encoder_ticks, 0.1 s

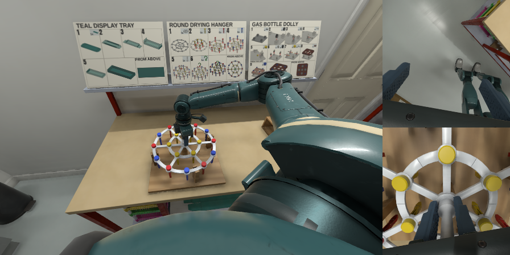R joints 89 56 -106 101 86 -73 154, 450 -284 946, -1 0 -100, -95 31 0, 24. L joints -23 117 27 103 114 -86 24, 404 398 1162, 0 0 -100, 0 -100 0, 110. Torso joints 477. Base. Head -37 42. Camera 94 -51 1413, 59 -45 -66, -61 -79 0
3057,2685,837,3200,3025,1213,3800,24,1789,3377,2354,3221,3348,1068,2318,110,477,0,0,2048,1622,2522

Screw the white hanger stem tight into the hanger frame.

3058,2683,839,3195,3027,1210,3803,39,1789,3377,2354,3220,3349,1068,2318,110,477,0,0,2048,1623,2523
